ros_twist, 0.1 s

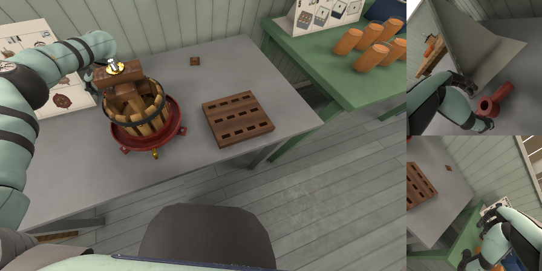R 436 -387 367, 8 -19 -98, 93 37 0, 30, tips 13 10 91, 13 69 91, 6 36 62. L 616 468 44, 0 0 -100, 40 -92 0, 56, tips 13 -5 105, 20 -74 106, 5 -73 105. Base. Camera 185 5 499, 46 5 -89, 7 -100 -2

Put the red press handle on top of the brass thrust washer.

right_twist: {linear: {x: 0.000, y: 0.000, z: 0.000}, angular: {x: 0.00, y: 0.00, z: 0.00}}
right_gripper: {position: 0.031}
right_thumb: {thumb_x: 0.000, thumb_y: 0.000, thumb_z: 0.000}
right_index: {index_x: 0.000, index_y: 0.000, index_z: 0.000}
right_middle: {middle_x: 0.000, middle_y: 0.000, middle_z: 0.000}
left_twist: {linear: {x: 0.000, y: -0.001, z: -0.072}, angular: {x: 0.02, y: -0.05, z: -0.07}}
left_gripper: {position: 0.056}
left_thumb: {thumb_x: 0.000, thumb_y: 0.000, thumb_z: 0.000}
left_index: {index_x: 0.000, index_y: 0.000, index_z: 0.000}
left_middle: {middle_x: -0.002, middle_y: -0.012, middle_z: 0.010}
cmd_vel: {linear: {x: 0.000, y: 0.000}, angular: {z: 0.00}}
